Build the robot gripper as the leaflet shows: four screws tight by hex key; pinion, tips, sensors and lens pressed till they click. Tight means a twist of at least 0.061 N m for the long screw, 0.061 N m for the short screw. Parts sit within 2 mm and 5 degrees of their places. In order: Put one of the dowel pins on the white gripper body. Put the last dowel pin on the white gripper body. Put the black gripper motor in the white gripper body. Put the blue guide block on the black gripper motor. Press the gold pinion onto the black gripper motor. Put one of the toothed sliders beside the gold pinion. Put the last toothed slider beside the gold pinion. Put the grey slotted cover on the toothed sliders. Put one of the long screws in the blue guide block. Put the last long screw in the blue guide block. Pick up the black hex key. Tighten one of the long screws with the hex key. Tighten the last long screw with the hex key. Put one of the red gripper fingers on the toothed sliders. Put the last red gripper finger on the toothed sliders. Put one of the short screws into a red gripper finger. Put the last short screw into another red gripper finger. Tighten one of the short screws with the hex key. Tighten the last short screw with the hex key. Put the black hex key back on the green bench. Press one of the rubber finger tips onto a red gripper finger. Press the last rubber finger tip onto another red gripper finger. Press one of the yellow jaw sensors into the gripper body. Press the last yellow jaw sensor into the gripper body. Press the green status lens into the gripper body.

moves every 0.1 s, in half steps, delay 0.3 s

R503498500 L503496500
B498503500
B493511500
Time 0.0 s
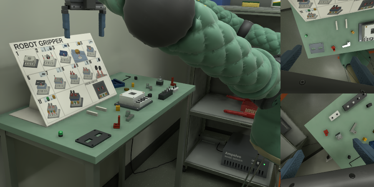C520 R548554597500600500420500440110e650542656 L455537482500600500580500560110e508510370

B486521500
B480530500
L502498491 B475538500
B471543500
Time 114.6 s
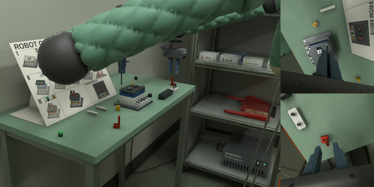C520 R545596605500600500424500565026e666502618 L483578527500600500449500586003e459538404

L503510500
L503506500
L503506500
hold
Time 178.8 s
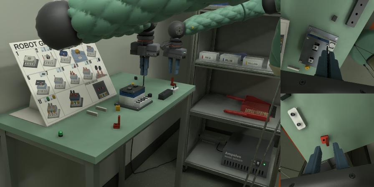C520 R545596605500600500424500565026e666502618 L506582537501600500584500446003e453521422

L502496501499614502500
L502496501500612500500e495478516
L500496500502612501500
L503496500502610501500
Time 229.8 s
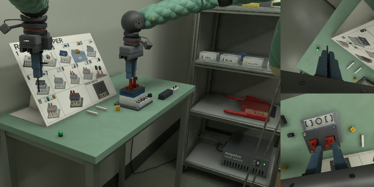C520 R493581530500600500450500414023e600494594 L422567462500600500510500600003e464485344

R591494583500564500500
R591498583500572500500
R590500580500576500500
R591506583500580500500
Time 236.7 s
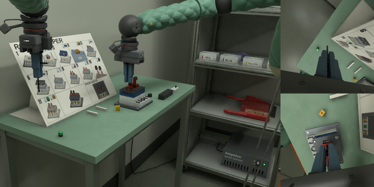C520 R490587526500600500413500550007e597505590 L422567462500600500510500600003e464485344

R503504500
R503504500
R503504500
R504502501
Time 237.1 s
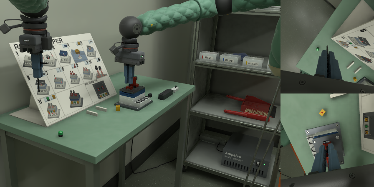C520 R490588526500600500413500550007e597506590 L422567462500600500510500600003e464485344

R506502502
R504504501
R503504500
R503504500
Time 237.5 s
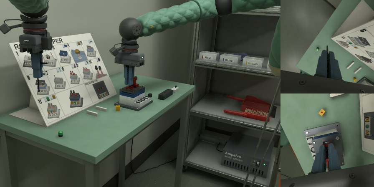C520 R491589526500600500413500550007e597507590 L422567462500600500510500600003e464485344

R503502500
R503502500
R503500500
hold
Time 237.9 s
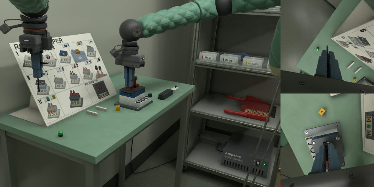C520 R491591526500600500413500550007e597507590 L422567462500600500510500600003e464485344

hold
R503500500500500500521
hold
hold
hold
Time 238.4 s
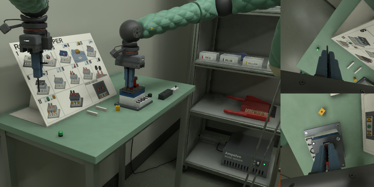C520 R491591526500600500413500550007e597507590 L422567462500600500510500600003e464485344

hold
hold
R503486500
R503468500
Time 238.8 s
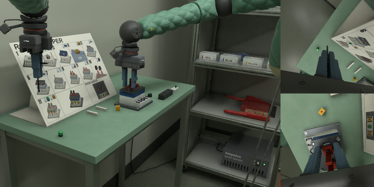C520 R491592526500600500413500550028e597508590 L422567462500600500510500600003e464485344

R510456507
R524452521
R545458543
R565470563
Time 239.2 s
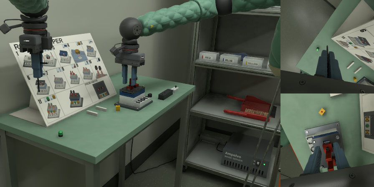C520 R491587527500600500413500549028e598505591 L422567462500600500510500600003e464485344

R580482580
R585492583
R585496586
R584498585
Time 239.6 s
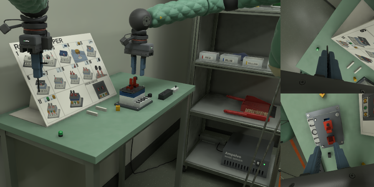C520 R504580539499600500413500550028e612500601 L422566462500600500510500600003e464485344

R585500583
R587504585
R583510582
R584518585e586498522
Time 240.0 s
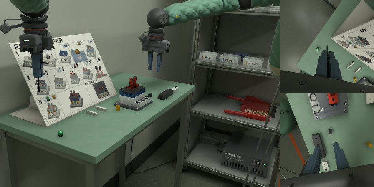C520 R522580558499600500413500550028e634498612 L422566462500600500510500600003e464485344

R579532579
R570544570
R555556553
R535558533
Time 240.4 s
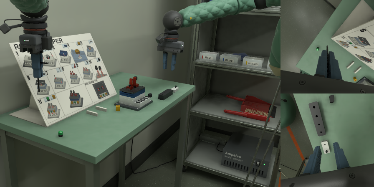C520 R541586578500600500413500550028e655498617 L422566462500600500510500600003e464485344

R521554516
R508538506
R504524501
R503508500
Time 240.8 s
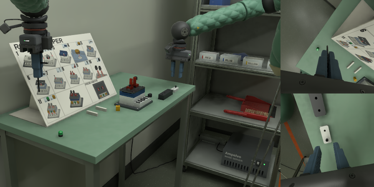C520 R547599585500600500413500550028e664503617 L422567462500600500510500600003e464485344

hold
hold
hold
hold
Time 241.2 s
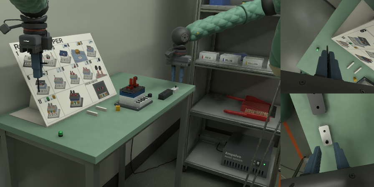C520 R548601585500600500413500550028e664505617 L422566462500600500510500600003e464485344

hold
R501510498
R501524498
R503530500
R503524500
R503514500
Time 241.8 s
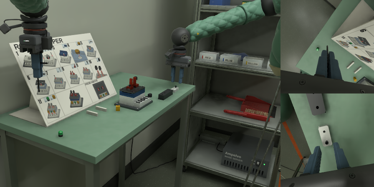C520 R547604585500600500413500550028e663507617 L422567462500600500510500600003e464485344

R503502500
hold
hold
R503498500500500500472
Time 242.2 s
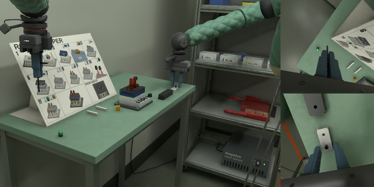C520 R547607585500600500413500550028e663509616 L422567462500600500510500600003e464485344

hold
hold
hold
hold
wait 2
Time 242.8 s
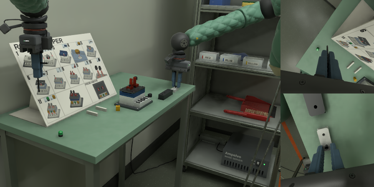C520 R547607585500600500413500550007e663509616 L422567462500600500510500600003e464485344

hold
R503480500e492490501
R501460498e492478504
R498436496
R492422487
R469418467
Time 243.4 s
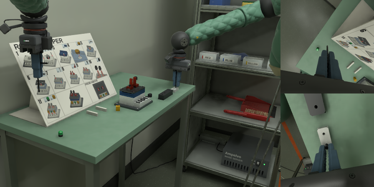C520 R547603585500600500413500550007e663506617 L422567462500600500510500600003e464485344

R446428445
R430448433
R421466426e398498479
R420482423e393504473
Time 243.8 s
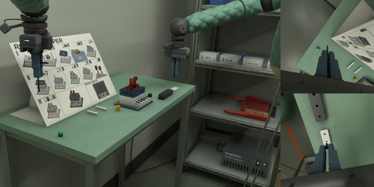C520 R540588578500600500413500550007e657499617 L422566462500600500510500600003e464486344

R420490420e392510467
R420494420e390514460 L506494499
R418494419
R423496425
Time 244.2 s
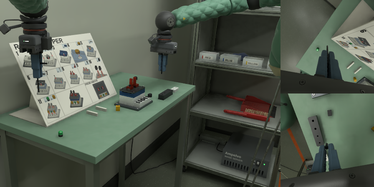C520 R520583560500600500413500550007e636499612 L422567462500600500510500600003e464486344

R430498430
R445500444500500503500
R455504454
R473512472
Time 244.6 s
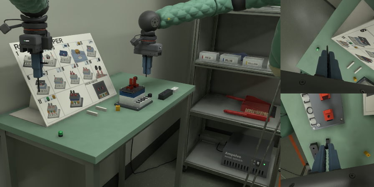C520 R505583546501600500413500550007e616501603 L422567462500600500510500600003e464486344

R491516488
R500510497
hold
hold
